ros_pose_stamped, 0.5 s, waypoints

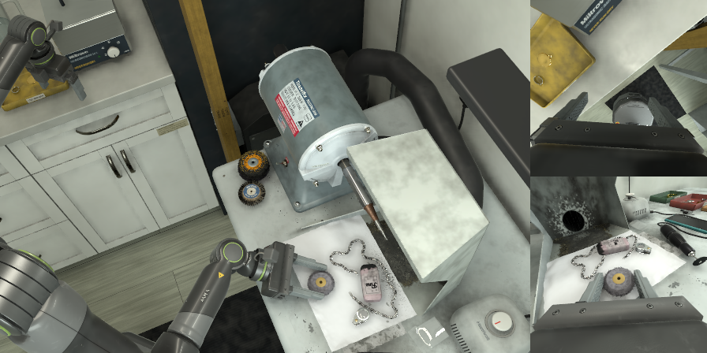R 413 -563 921, 24 -87 -44, -97 -26 0, 55. L 641 234 996, 0 0 -100, 0 -100 0, 110. Camera -10 -759 2151, 43 29 -85, 40 -91 -10
right_pose: {position: {x: 0.4130, y: -0.5633, z: 0.9205}, orientation: {x: 0.673, y: -0.516, z: 0.421, w: 0.321}}
right_gripper: {position: 0.0550}
left_pose: {position: {x: 0.6408, y: 0.2337, z: 0.9955}, orientation: {x: -1.000, y: 0.000, z: 0.001, w: 0.001}}
left_gripper: {position: 0.1100}

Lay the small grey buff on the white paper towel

right_pose: {position: {x: 0.4133, y: -0.5627, z: 0.9190}, orientation: {x: 0.673, y: -0.516, z: 0.422, w: 0.321}}
right_gripper: {position: 0.0720}
left_pose: {position: {x: 0.6409, y: 0.2339, z: 0.9955}, orientation: {x: -1.000, y: 0.000, z: 0.001, w: 0.001}}
